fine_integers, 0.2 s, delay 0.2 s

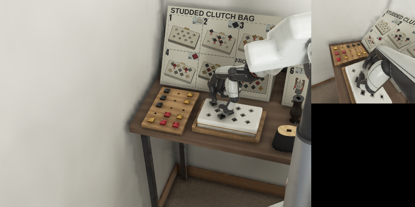R 558 11 56, -5 34 -94, 100 5 -4, 13, tips 24 42 155, 25 90 157, 9 63 100, -14 60 87, -31 56 79. Camera -431 504 1026, 73 -21 -65, -34 -94 -9
55806,1129,5605,-19662,-20647,-3048,1288,2446,4234,15519,2461,9030,15712,923,6273,9962,-1419,5971,8663,-3092,5645,7948

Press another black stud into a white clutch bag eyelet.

62850,8831,5760,-18353,-21685,-2814,1270,2466,4233,15520,2459,9052,15615,924,6245,10415,-1414,5889,9080,-3004,5625,8311
